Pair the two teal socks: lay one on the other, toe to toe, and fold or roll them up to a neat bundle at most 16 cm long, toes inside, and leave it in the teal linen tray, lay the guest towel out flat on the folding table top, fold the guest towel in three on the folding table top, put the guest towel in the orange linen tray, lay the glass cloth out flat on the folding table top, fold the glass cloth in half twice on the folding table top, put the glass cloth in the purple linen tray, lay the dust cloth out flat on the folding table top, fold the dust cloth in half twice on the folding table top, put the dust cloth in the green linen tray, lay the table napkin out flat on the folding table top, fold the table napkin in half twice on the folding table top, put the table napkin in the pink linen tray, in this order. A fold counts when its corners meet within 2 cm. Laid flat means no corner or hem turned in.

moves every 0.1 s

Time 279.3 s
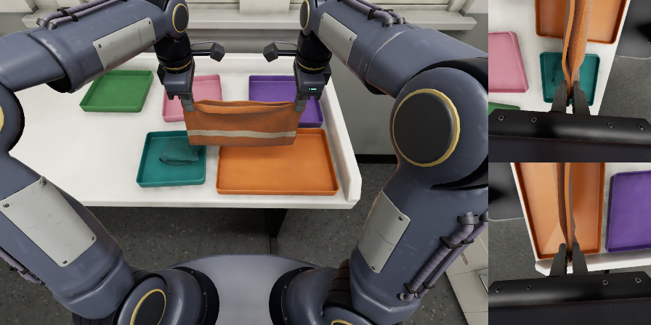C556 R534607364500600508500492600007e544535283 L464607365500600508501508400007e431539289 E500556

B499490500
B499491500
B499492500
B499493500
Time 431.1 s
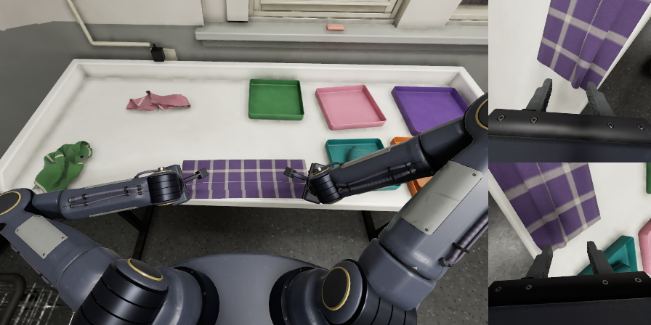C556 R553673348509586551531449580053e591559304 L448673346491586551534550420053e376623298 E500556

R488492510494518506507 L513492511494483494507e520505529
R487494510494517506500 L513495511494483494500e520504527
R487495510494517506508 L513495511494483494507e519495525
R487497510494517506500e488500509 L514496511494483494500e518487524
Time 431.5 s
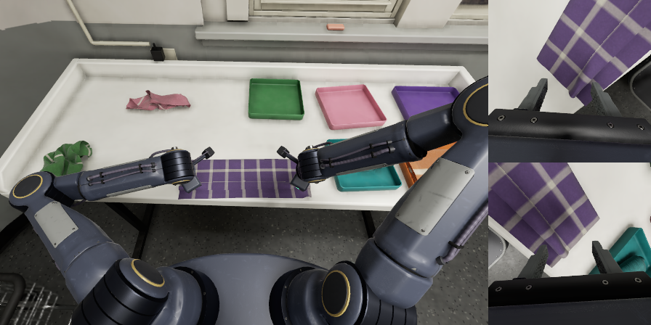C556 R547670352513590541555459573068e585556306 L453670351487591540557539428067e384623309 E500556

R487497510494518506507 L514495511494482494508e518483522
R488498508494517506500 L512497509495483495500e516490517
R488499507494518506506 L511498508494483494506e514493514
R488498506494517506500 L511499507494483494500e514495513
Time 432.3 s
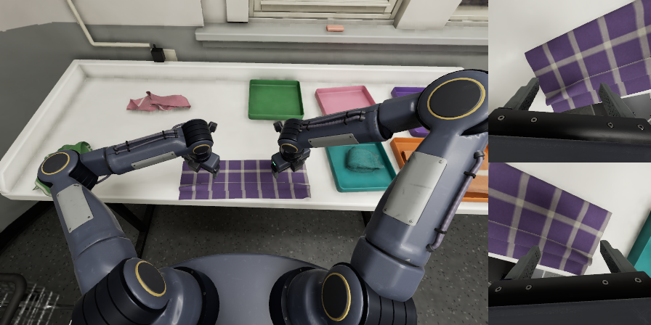C556 R536672359511598517590482541093e579562315 L463671358489598517590517460093e396619321 E500556

R487503505494517506506 L513504506494483494506e512503509
R488505504494517506500 L511505505494483494500e509503507
R489506504495517506506 L511506504494483494506e509507506
R491508503495517506500 L509507503495483494500e506511503
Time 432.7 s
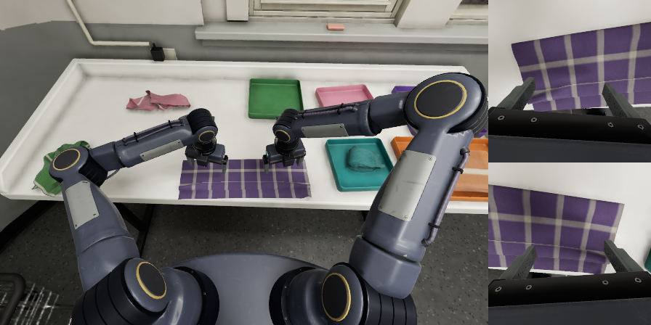C556 R532673360507599508597492522105e578566319 L467672360494600508598508480105e400620324 E500556

R493509502495517506503 L508509502495484494503e505512502
R496516500495514505500 L505515501496487495500e502515499
R499519499497509503500 L502519500497490496500e500516498
R500522499498505502500 L500521499e500514498
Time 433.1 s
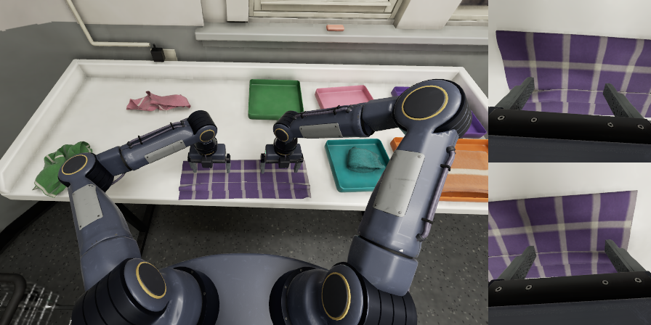C556 R530679361501600500600499502108e578572323 L470679361500600501600500499108e401626324 E500556

R500521499 L500521499e501513498
R500512499 L501512499500500500500
hold
hold
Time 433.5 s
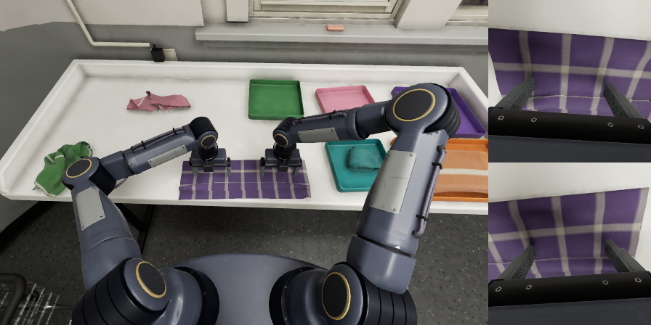C556 R530685361500600499600500500108e578576325 L470685361501600500600499501108e401630323 E500556

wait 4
R500500499 L500500499
hold
R500501499
L500500499
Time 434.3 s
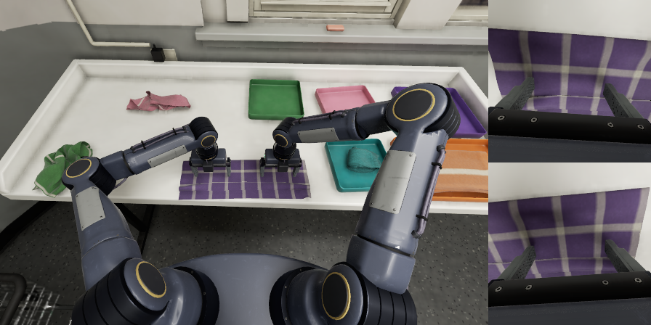C556 R530686361500600500600500501108e578576325 L470685361501600500600499501108e401630323 E500556

hold
R501500500 L500501499
hold
R500500499
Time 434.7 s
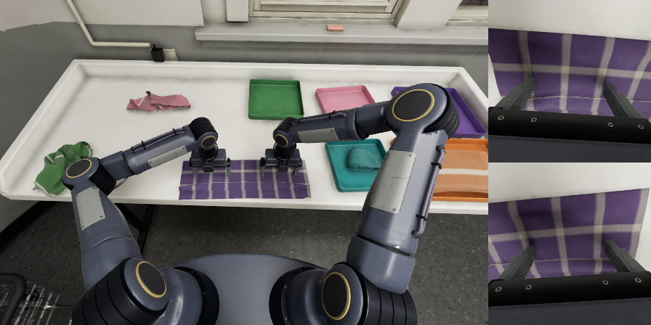C556 R530686361500600500600500500108e578576326 L470686361501600500600499501108e401630323 E500556

R500500499 L500500499
hold
R500501499 L500500499
hold
hold
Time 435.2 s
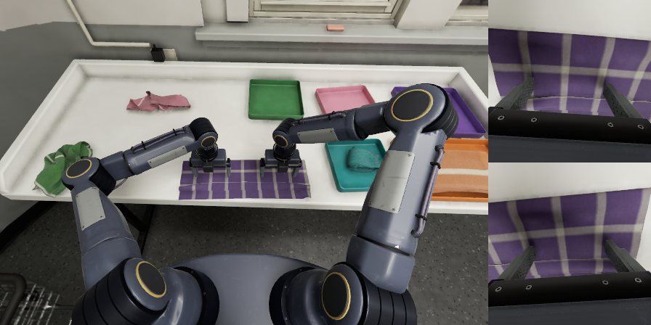C556 R530687361500600500600500501108e578577326 L470686361501600500600499501108e401630323 E500556

hold
R500500499 L500502499
R500501499 L500504499
R500502499501500500500 L500504499
R500502499 L500504499
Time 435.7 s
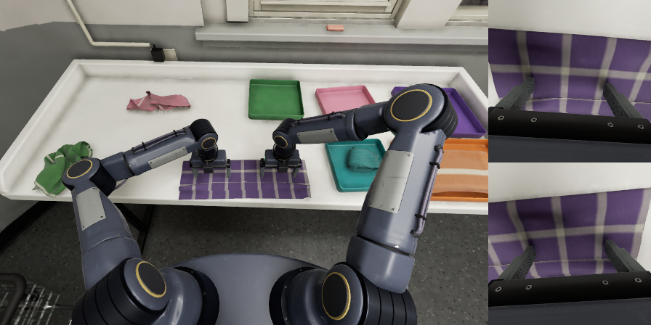C556 R530687361500600500600500501108e578577326 L470687361501600500600499501108e401631323 E500556

R501501499
hold
hold
R500500499
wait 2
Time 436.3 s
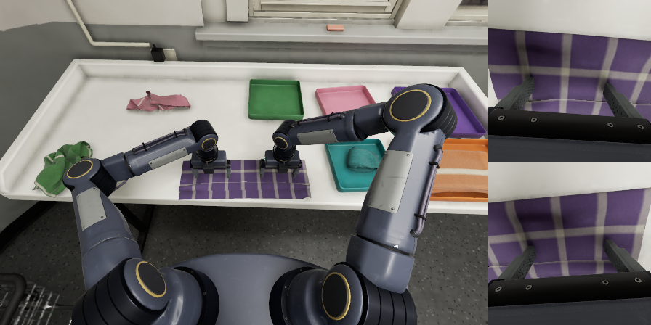C556 R530688361500600500600500501108e577577326 L470688361501600500600499501108e401631323 E500556

hold
R499499499
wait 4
R501500499
R501501499 L500500499
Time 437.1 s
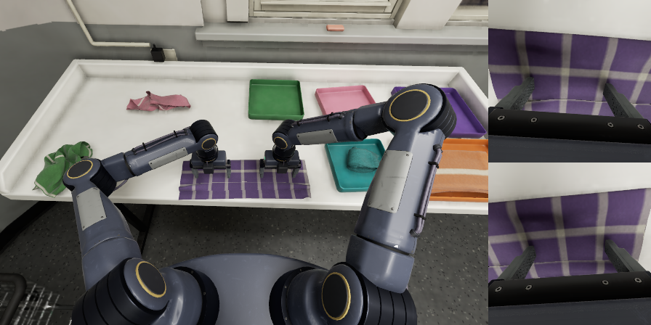C556 R530688361500600500600500501108e577577326 L470688361501600500600499501108e401631323 E500556

R500501499 L500501499
hold
R500500499 L501501499
R500501499
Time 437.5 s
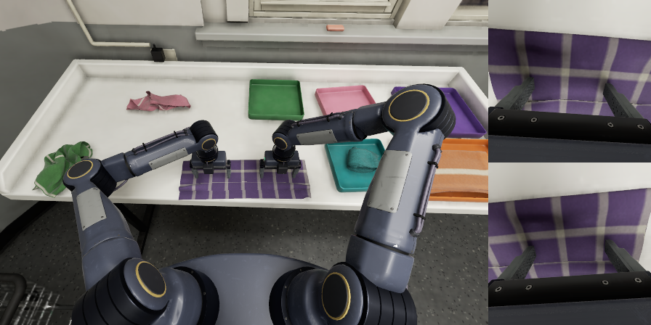C556 R530688361500600500600500501108e577577326 L470689361501600500600499501108e401631323 E500556

L500501499
R500501499
hold
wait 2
R500499499 L500499500
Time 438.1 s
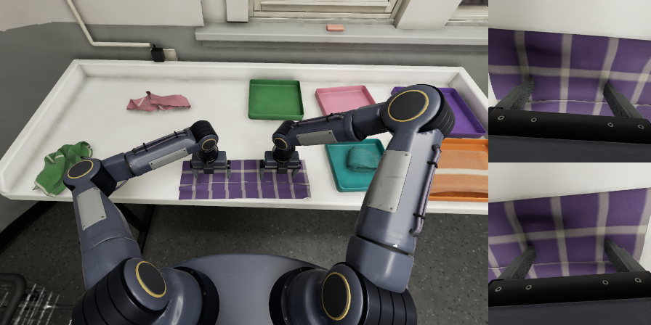C556 R530689361500600500600500501108e577577327 L470689361500600500600500501108e401631323 E500556

L500498499
R500499496 L500498496
R500499493 L500498493
R500499491 L500499491
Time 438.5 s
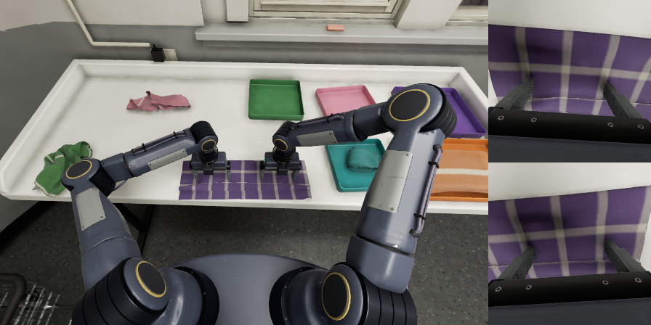C556 R530688360500600500600500501108e577577326 L470688359501600500600499501108e401631323 E500556

R500499490 L500500490
R500499489 L500500489
R500498489 L500499489e498503498
R500499488 L500499489e498504498
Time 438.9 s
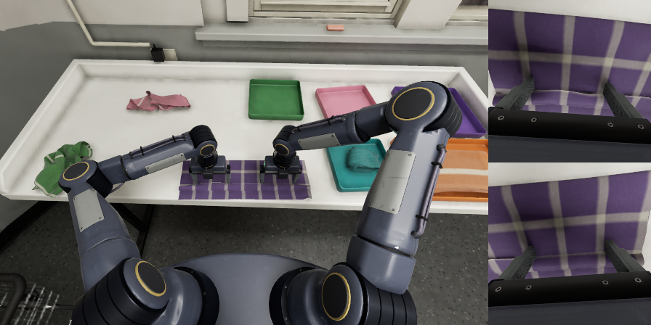C556 R530688355500600500600500501108e577574325 L470688355501600500600499501108e399631322 E500556

R500499489 L501499488e498503498
R501499488 L500499488e498501498
R501500488 L500499488e498501498
R500500488 L500500488e498501498
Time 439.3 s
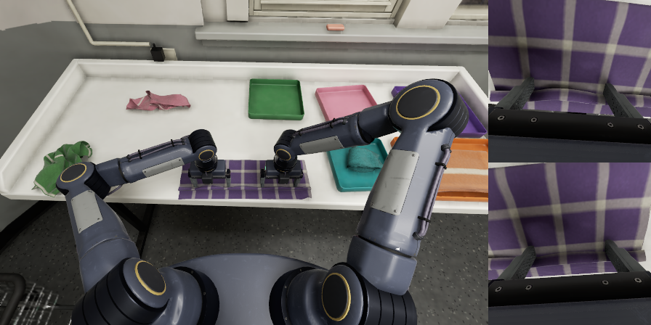C556 R530688351500600500600500501108e577572324 L470687351501600500600499501108e398631321 E500556

R500499489 L500500488e498501498
R500499489 L500500489e498501498
R500500490 L500499491e499501499
Le500501499
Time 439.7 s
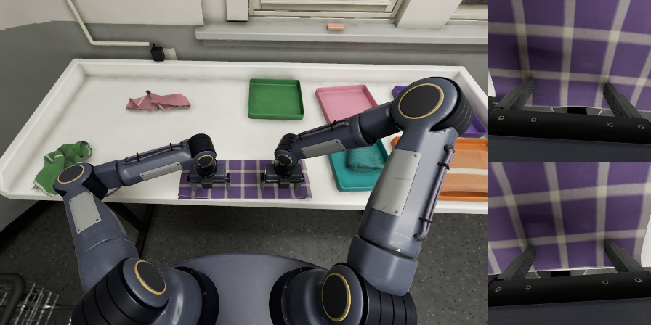C556 R530687347500600500600500500108e577571323 L470687347500600500600500501108e397631320 E500556

hold
R500499499
hold
R501499499
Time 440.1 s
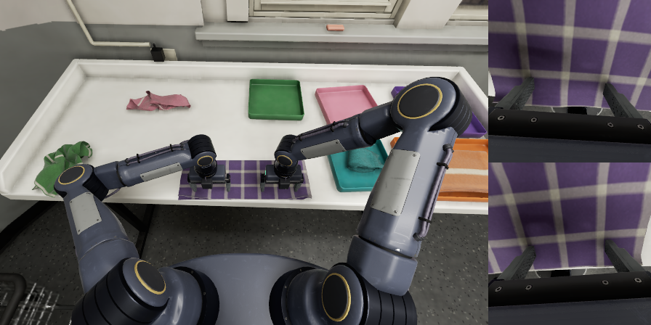C556 R530688347500600500600500500108e577571323 L470688347501600500600499501108e397632319 E500556

R503498500 L497498499
R506497502 L493498500
R510497503 L489497500
R512497503 L486497500
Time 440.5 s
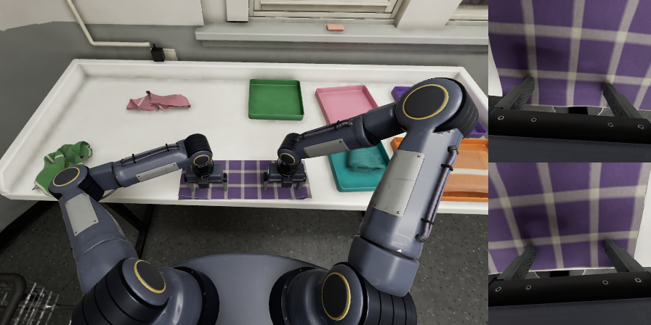C556 R533687348500600500600500501108e579571322 L467687347501600500600499501108e395631318 E500556

R515498503 L483498500
R515499502 L482499499e488500489
R516500501 L482500499e489501489
R514501499 L484501499e490500490
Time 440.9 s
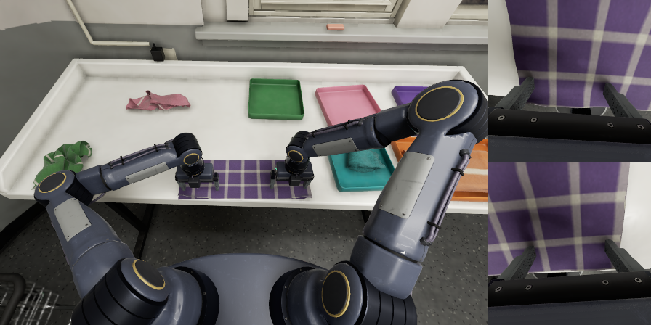C556 R539686349500600500600500500108e583570320 L459687347501600500600499501108e389630313 E500556

R510501497 L489501497e493499492
R505501495 L495501493e496501495
R502500489 L499500488e497501496
R501501484 L500500484e497502496
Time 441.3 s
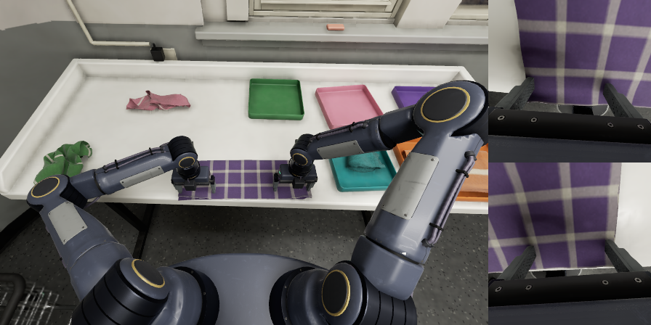C556 R541687346500600500600500501108e584569318 L457687344501600500600499501108e387630310 E500556

R500500484 L500499484e497501496
R499500487 L500500487e498501497
R499499492 L500499492e499500498
R500499496 Le501500500
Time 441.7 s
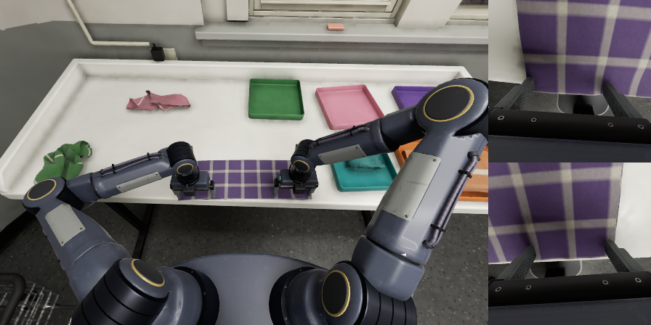C556 R541687342500600500600500501108e584567317 L457687340501600500600499501108e385631309 E500556

hold
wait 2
R500501499 L500501499
R500503499 L500503499
R500504499 L500504499
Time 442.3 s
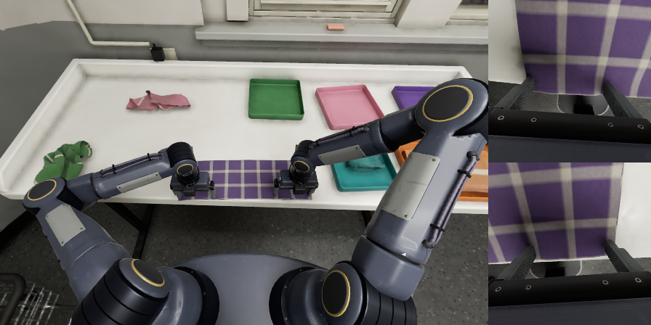C556 R541688342500600500600500501108e584568318 L457688340501600500600499501108e385631309 E500556

R500504499 L500504499
hold
hold
R500503499 L501503499
hold
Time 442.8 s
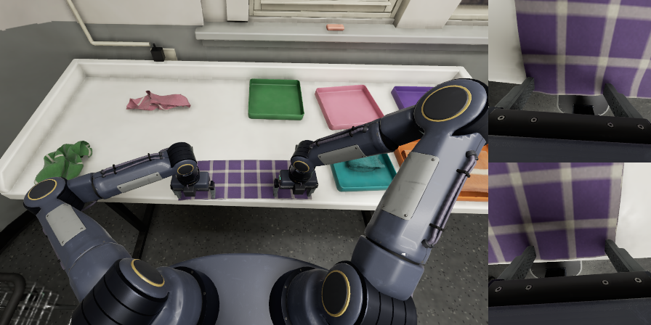C556 R541688342500600500600500500108e583568318 L457688340500600500600500501108e385631309 E500556

hold
L500503499500500500500
R500502499
hold
L500502499
R500503499
hold
L500503499
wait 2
R500495500 L500496499
R500488500 L500489499
R500483499 L501483499
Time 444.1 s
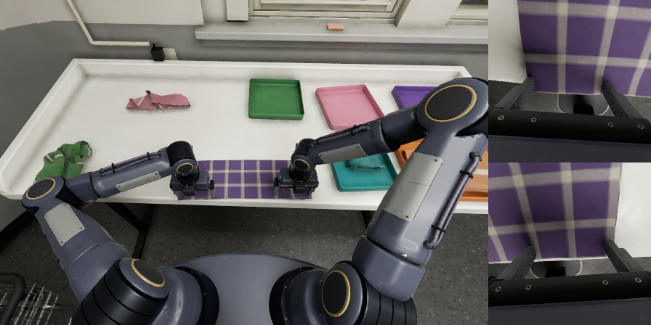C556 R541685342500600500600500500108e584566316 L457686340500600500600500501108e385629309 E500556

R501481498 L501481499
R501481499 L500481499e501492502
R500483499 L500482499
R500490499 L500489499
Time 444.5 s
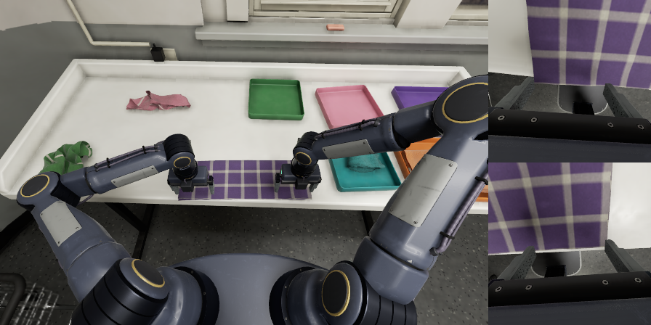C556 R541678342500600500600500501108e585562312 L457679340500600500600500501108e385625310 E500556

R500496499
hold
hold
R498499499500500500497 L498498504500504500497
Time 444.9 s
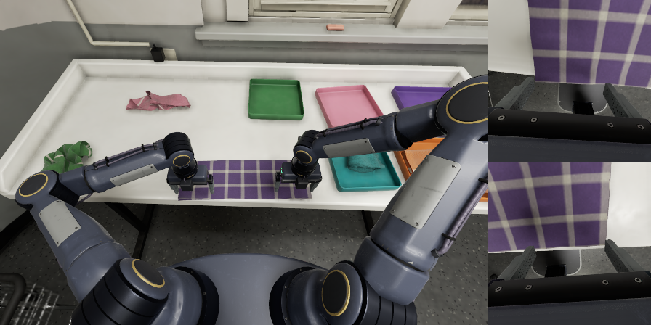C556 R541677342500600500600500501108e585561311 L457678340500600500600500501108e385625310 E500556

R496498499500500500490 L495497510500509500492
R493497499 L491496516500514500500
R491497499500500500492 L489495520500517500500e500497500
R490496498 L488495521500518500492e501497501
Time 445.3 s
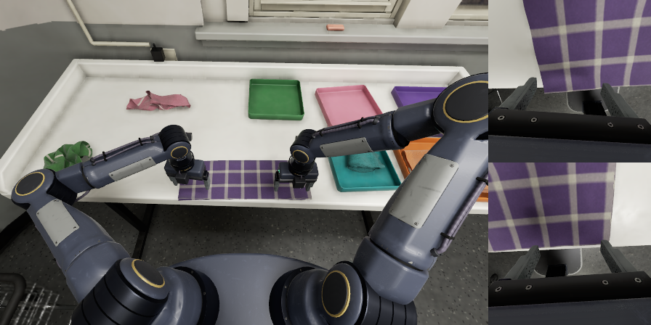C556 R538677342500600500600500501095e583561312 L454676346500600500598500483100e385623310 E500556

R490496499500500500495 L489496521500518500492e501497501
R489496498500499500500 L489496520500518500492e501496502
R488497499500499500495 L489495519501519500492e502496502
R488498498 L489496518501519500491e502496502
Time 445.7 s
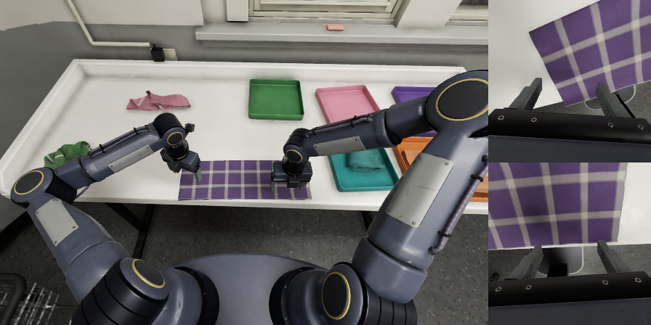C556 R534676342500600500600500501085e581561313 L449675355501600499590499457084e385622310 E500556

R487497498500500500495 L490496518501519500492e502495503
R487498498 L490497517500518500494e503497504
R486498499500500500495 L491496517500518501491e504497504
R485497499 L492496516500518501500e505497505
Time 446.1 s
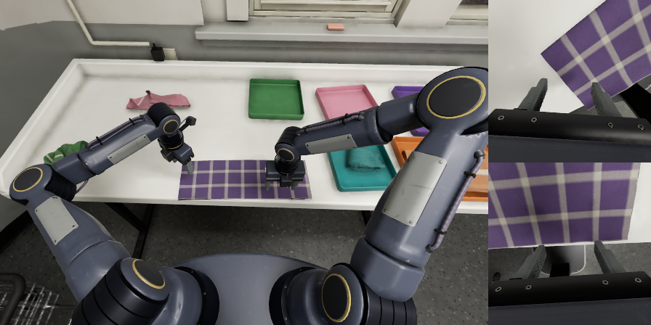C556 R528674341500600500600500501075e578561315 L445673363500600499576499435067e386620311 E500556

R485498498500499500495 L493498514500519500494e504498504
R485498498 L494498513501519500500e504499504
R485498498500499501494 L495497512501518500494
R485499499e492505505 L496498511500518500500
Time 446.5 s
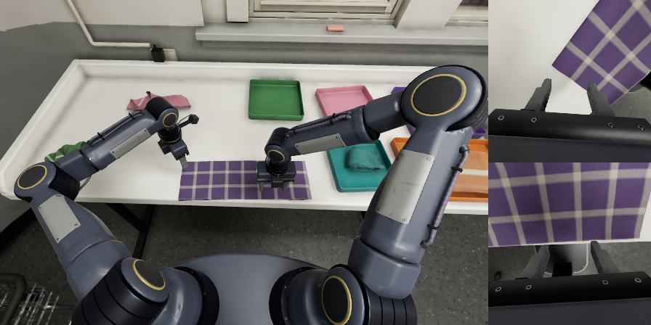C556 R522674341500600500600500502064e574562318 L442673369500600500556500417055e387620313 E500556

R484499499501500500496e491505505 L497498510500519500495
R483499499 L498499508501519500500
R483499498500500500497 L499498506501519500500
R483500498 L499499505500518500500
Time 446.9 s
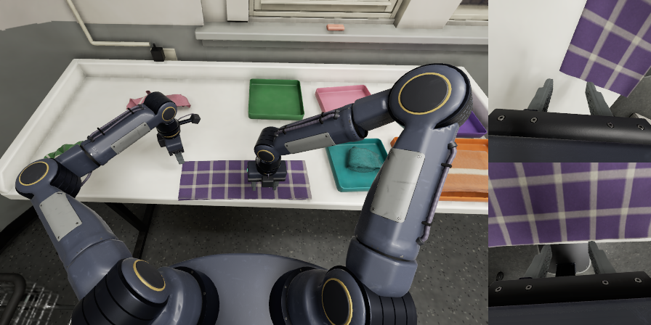C556 R515673341500600500600500502057e569563320 L441672372500600500531500405050e389618314 E500556

R482500498500500500496 L500500506500519500496
R480500498 L500500506500518500500e505502504
R479499498500500500497 L501500505500518500500e505503504
R478500498 L501500505501519500500e504502504
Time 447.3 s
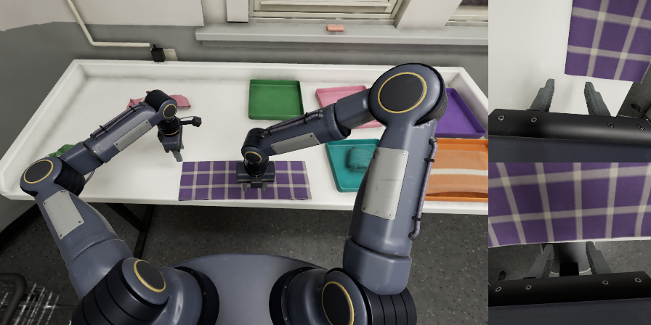C556 R506674340501600500600499503050e563564323 L441673375500600499505499400046e390619316 E500556

R478500498500500501497 L500501504501519501496e503501503
R477500497 L500500504500519501500
R477499498501500500497 L500499504500518500500
R477500498 L501500504500518500500
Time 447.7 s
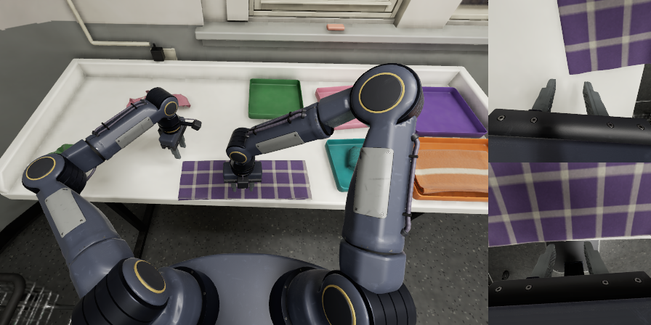C556 R497674340500600500600500502044e555565324 L441673377500600499477499403042e391617317 E500556

R476500497500500500497 L501501503500518500496
R475500497 L501501503500519500500e503503502
R475500498500500501497e482509507 L500501502501518500500e502504501
R474500499 L500501502501519500500e502503501
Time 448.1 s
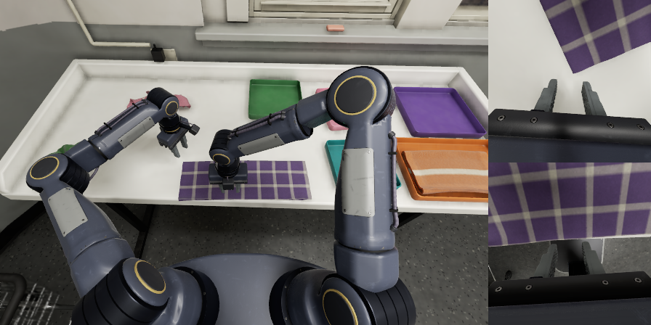C556 R486675339500600500600500502038e547568326 L441674379500600500452500412038e392619318 E500556

R475501499500500500497 L501501502500519500496e503502502
R474500499 L501500502500519500500
R474501499500500500497 L501502500500518500500
R474500499 L501501500500518500500
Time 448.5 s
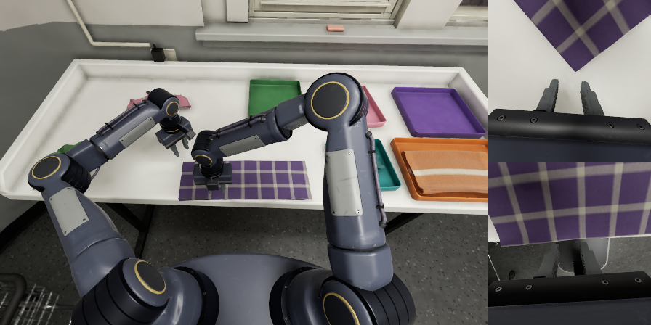C556 R475675339501600500600499502032e538572328 L441675380500600500430500428034e393619318 E500556

R475500499 L501501499500518500497
R475501499 L501501499501518499507e499504499
R475502499501499499500 L501502498501518498500e497507497
R474503499501499498500 L501503496501518498500e497506497
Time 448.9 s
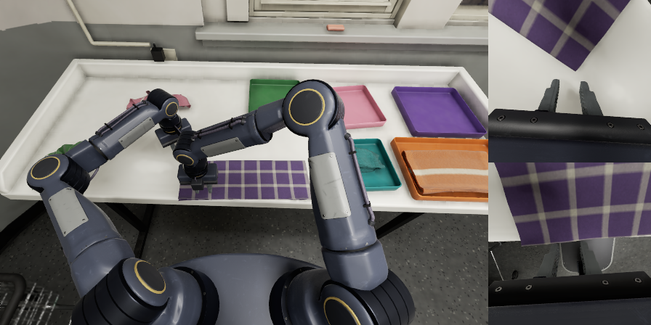C556 R464675339501600500600499503032e529575328 L441676380501600500414501449031e392619317 E500556

R473503499500500498503 L501503495501518499500e497504497
R473505500 L502504494501519498500
R473506500500500499497 L501505494501519498497
R472505500501500498500 L501505493501519498507
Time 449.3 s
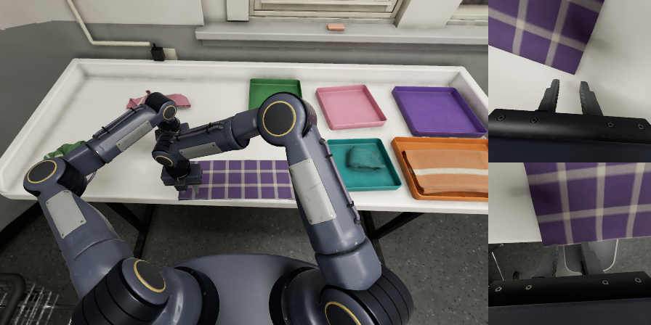C556 R452677339504600500600496503035e518581326 L441677378504600501403504474031e390620315 E500556

R473505500501500498500 L501505492500517499500
R479505500 L501504493500514499500e498506497
R485503500e486514498 L501502495500510499500
R493501500500500500500e493509500 L502501497500505499500
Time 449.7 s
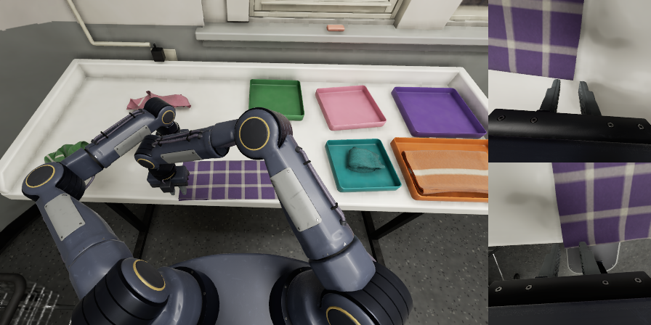C556 R443680340506600500600494503029e509587324 L441680376506600500400506495028e389622314 E500556

Re497505500
hold
hold
hold
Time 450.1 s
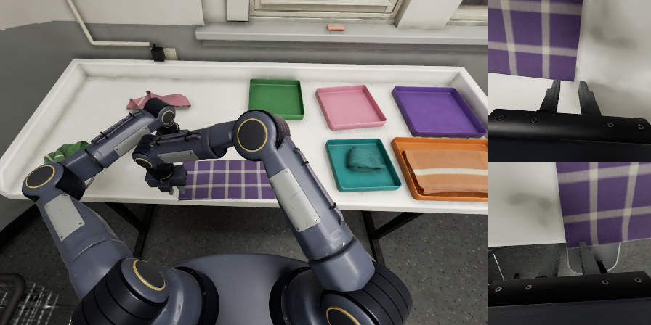C556 R442680340506600500600494503029e508588324 L441680375506600500400506496028e389622314 E500556

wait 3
R501501499 L501502498
R501505499 L501505498
R502509499 L501508498
R502510499 L501510498501500501500
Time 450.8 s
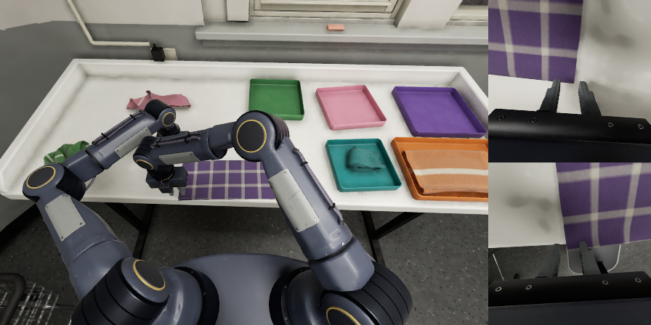C556 R443682340506600500600494503029e508589324 L442682375506600500400506496028e389623314 E500556

R502511499 L501511497
R502511499 L501510497
R502509499501499500500 L501508497
R501507499 L501506498
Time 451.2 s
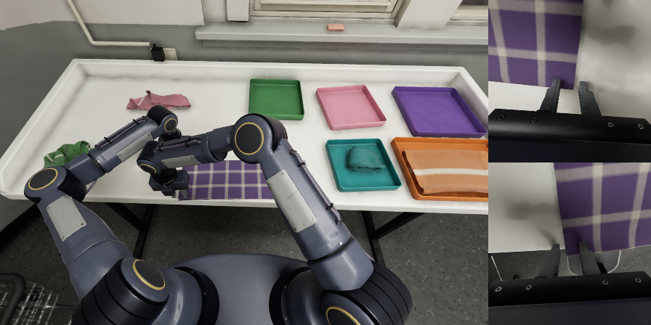C556 R443686340507600501600493503029e507591325 L442686374506600501400506496028e389625313 E500556

hold
L501500499
hold
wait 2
R501500499 L501500499
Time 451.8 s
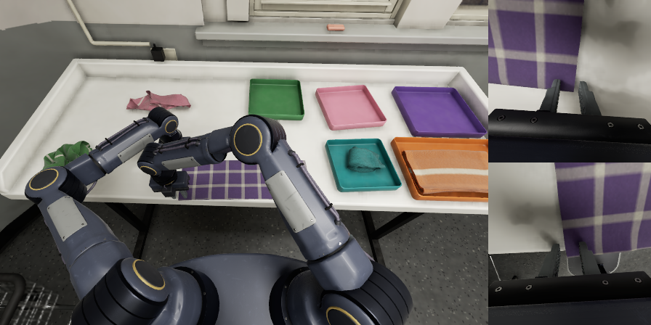C556 R443687340507600501600493504029e507591324 L442687374506600501400506496028e389625313 E500556

R501502499 L501501499
R502503499 L501502499
R502502499 L501502499
R501502499 L501502499
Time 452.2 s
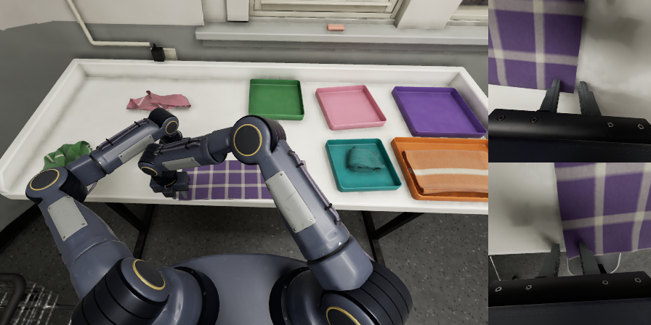C556 R443688340506600501600494504029e507592325 L442688374506600501400506496028e389626313 E500556

L501502499
hold
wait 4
R502502499499500500496 L501502499500500500496
R503502499 L502502499500500499500
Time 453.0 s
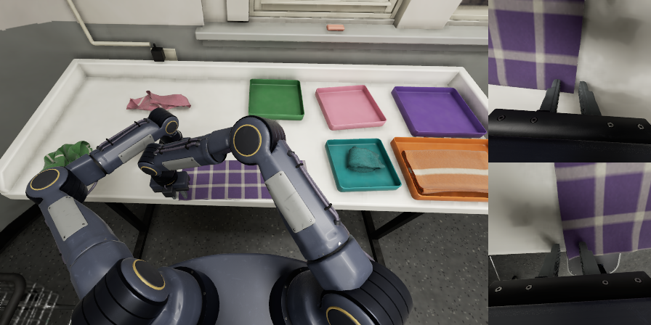C556 R443688340506600501600494504029e507592325 L442688374506600501400506496028e389626314 E500556

R503502499499501499491 L503501499500500498492
R504502499
R503502499500500499496 L504501499500500498500
R504501499500500498500 L504501499500500498496
